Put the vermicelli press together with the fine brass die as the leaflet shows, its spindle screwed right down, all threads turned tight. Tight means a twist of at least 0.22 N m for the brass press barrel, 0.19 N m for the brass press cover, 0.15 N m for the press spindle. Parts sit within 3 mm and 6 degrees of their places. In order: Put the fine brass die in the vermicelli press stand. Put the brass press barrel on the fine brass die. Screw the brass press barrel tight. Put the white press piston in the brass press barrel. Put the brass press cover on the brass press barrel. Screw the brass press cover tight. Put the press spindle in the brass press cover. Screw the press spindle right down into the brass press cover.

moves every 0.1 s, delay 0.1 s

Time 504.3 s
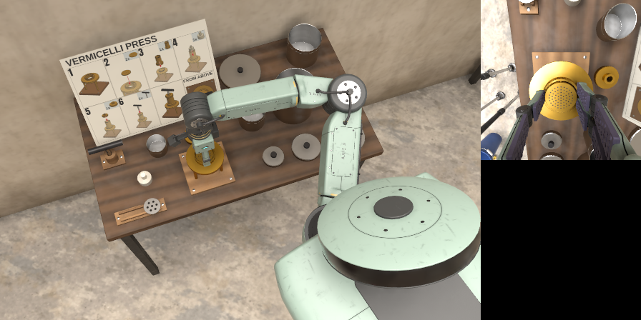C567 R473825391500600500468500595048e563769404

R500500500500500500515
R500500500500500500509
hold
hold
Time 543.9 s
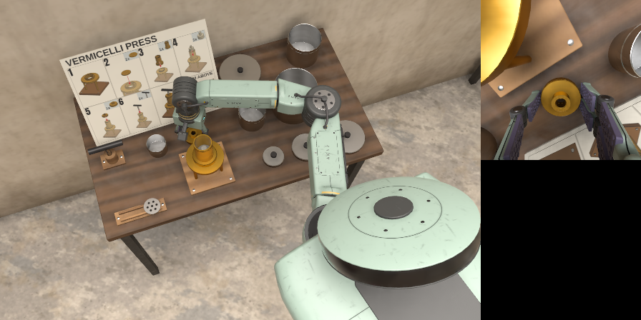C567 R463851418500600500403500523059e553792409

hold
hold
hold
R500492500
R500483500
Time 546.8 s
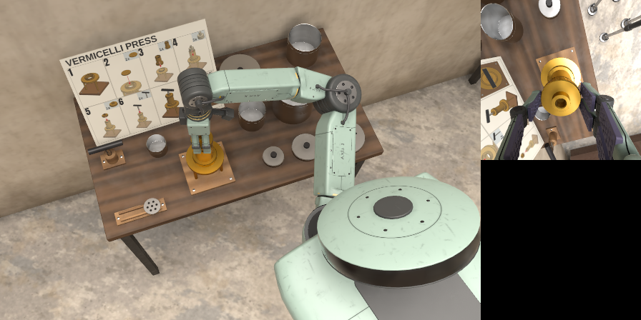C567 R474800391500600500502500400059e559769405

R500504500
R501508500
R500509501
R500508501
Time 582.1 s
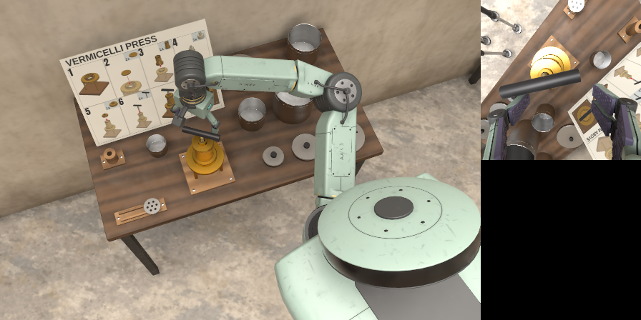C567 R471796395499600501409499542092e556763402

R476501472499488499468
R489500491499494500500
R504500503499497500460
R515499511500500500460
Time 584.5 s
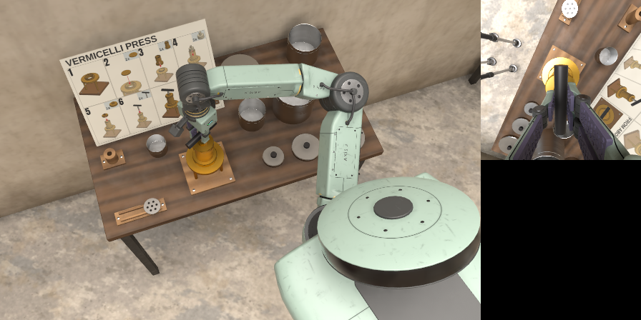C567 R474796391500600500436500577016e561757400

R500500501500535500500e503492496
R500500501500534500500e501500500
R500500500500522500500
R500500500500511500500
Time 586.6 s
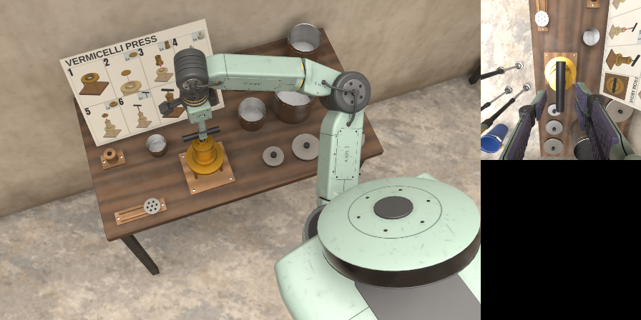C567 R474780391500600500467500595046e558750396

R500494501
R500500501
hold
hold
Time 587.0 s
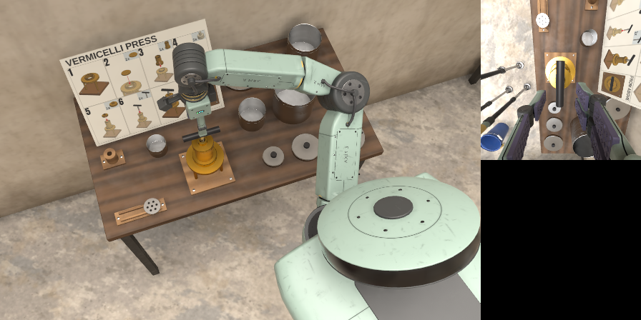C567 R474778392500600500467500595046e558749395

hold
hold
hold
hold
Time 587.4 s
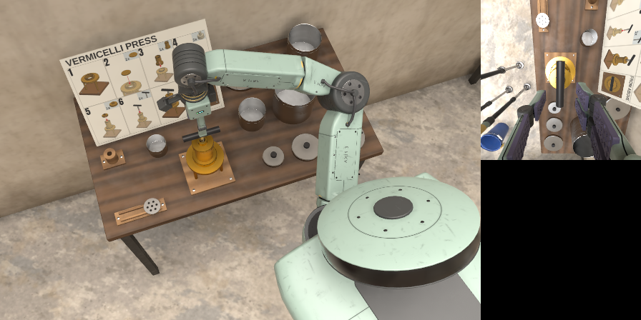C567 R474778392500600500467500595046e558749395

hold
hold
hold
hold
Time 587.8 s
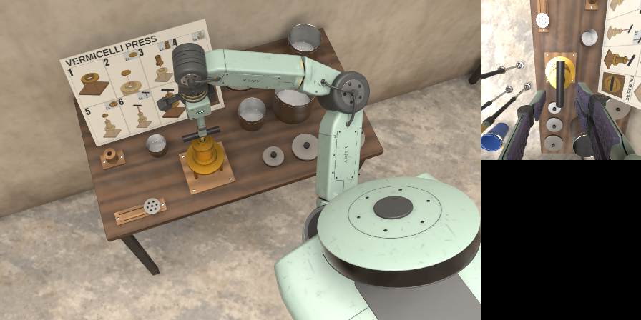C567 R474778392500600500467500595046e558749395

done
